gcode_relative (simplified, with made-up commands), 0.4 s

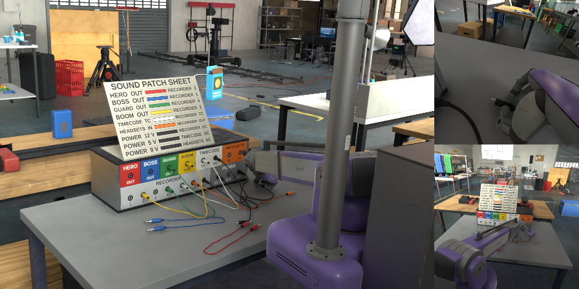R 786 -284 11, 45 -4 -89, -9 -100 0, 0, tips 18 36 105, 20 56 103, 7 32 70, -8 29 64, -17 31 57. Base. Camera -733 906 751, 81 -51 -28, -52 -85 4

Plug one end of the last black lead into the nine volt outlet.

G91 G1 X-0.1 Y1.7 Z3.9 A0.5 B0.1 C0.9 S0.0
M100 (thumb) -0.3 0.7 -1.2
M100 (index) -0.5 0.3 1.1
